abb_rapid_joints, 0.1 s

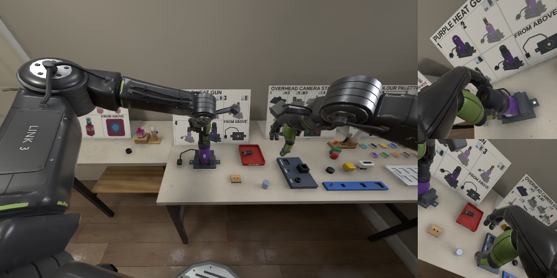R joints 104 45 -84 117 -106 81 -119, 471 -121 247, 0 0 -100, 98 21 0, 56, tips 15 11 124, 24 82 125, 7 82 125, -10 41 66, -21 39 59. L joints 116 30 -117 103 71 -77 101, 540 145 167, 0 0 -100, -90 -44 0, 35, tips 14 -22 124, 24 -72 125, 5 -72 125, -10 -41 59, -21 -39 54. Torso joints 352. Base. Camera 105 20 549, 73 18 -65, 23 -97 0
T_ROB_R: MoveAbsJ [103.8,44.9,-83.7,116.8,-106.2,81.4,-118.7], vmax, fine, tool0;
T_ROB_R: g_MoveTo 55.9;
T_ROB_R: Set_thumb [15.0,11.2,124.0];
T_ROB_R: Set_index [23.9,82.3,125.0];
T_ROB_R: Set_middle [6.5,82.0,124.7];
T_ROB_R: Set_ring [-9.7,40.5,65.9];
T_ROB_R: Set_little [-21.1,39.1,59.4];
T_ROB_L: MoveAbsJ [115.7,29.5,-117.1,102.8,71.2,-76.7,101.3], vmax, fine, tool0;
T_ROB_L: g_MoveTo 35.1;
T_ROB_L: Set_thumb [14.2,-21.8,124.3];
T_ROB_L: Set_index [23.8,-72.2,125.4];
T_ROB_L: Set_middle [5.3,-71.6,125.3];
T_ROB_L: Set_ring [-9.7,-40.5,59.2];
T_ROB_L: Set_little [-21.2,-39.2,53.9];
Set_torso [351.7];
Set_base [0.0,0.0,0.0];

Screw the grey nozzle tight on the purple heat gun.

T_ROB_R: MoveAbsJ [103.9,44.9,-83.7,116.8,-106.1,81.5,-118.8], vmax, fine, tool0;
T_ROB_R: g_MoveTo 55.5;
T_ROB_R: Set_thumb [15.1,11.3,124.0];
T_ROB_R: Set_index [23.8,81.7,125.0];
T_ROB_R: Set_ring [-9.8,40.4,65.0];
T_ROB_R: Set_little [-21.6,39.1,59.6];
T_ROB_L: MoveAbsJ [115.1,37.8,-116.1,106.2,69.3,-61.8,76.2], vmax, fine, tool0;
T_ROB_L: g_MoveTo 20.1;
T_ROB_L: Set_thumb [18.4,-53.0,113.3];
T_ROB_L: Set_index [21.7,-54.4,120.4];
T_ROB_L: Set_middle [5.5,-54.4,119.3];
T_ROB_L: Set_ring [-9.7,-41.5,57.2];
T_ROB_L: Set_little [-21.2,-40.2,51.9];
Set_base [0.1,0.0,0.0];
